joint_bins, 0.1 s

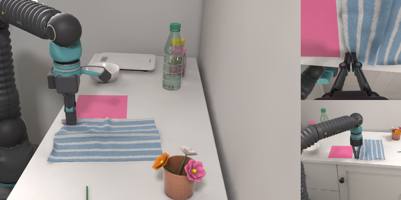R joints 40 -3 96 0 87 -49, 366 -260 17, 0 0 -100, 15 -99 0, 2. Torso joints 150. Camera 595 -1049 460, -3 90 -43, 100 5 3

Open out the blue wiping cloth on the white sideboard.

128 128 128 128 128 128 0 128
